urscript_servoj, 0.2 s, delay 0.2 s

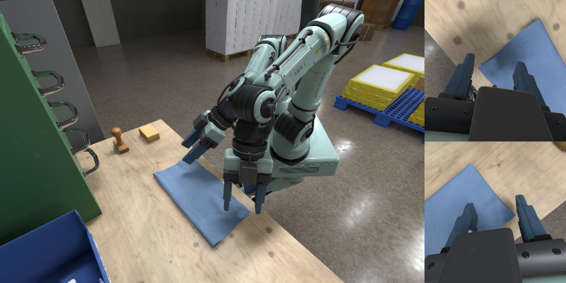R joints -79 58 -10 62 -49 59 74, 264 368 949, 64 17 -75, 26 -97 0, 58. L joints 40 -19 -9 112 -25 52 50, 109 531 949, 0 33 -95, 100 0 0, 58. Torso joints 217. Camera 152 819 1354, 7 -78 -63, -99 -11 1
servoj([-1.3755, 1.0127, -0.1814, 1.0754, -0.8473, 1.0272, 1.2974]) # right
rq_move(98) # right
servoj([0.6978, -0.3370, -0.1485, 1.9518, -0.4287, 0.9083, 0.8731]) # left
rq_move(97) # left
set_torso([0.217])

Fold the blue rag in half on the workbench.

servoj([-1.4551, 0.9246, -0.1685, 1.1065, -0.8293, 1.1269, 1.2954]) # right
rq_move(53) # right
servoj([0.6841, -0.4197, -0.0840, 1.8486, -0.4146, 1.1098, 0.8677]) # left
rq_move(51) # left
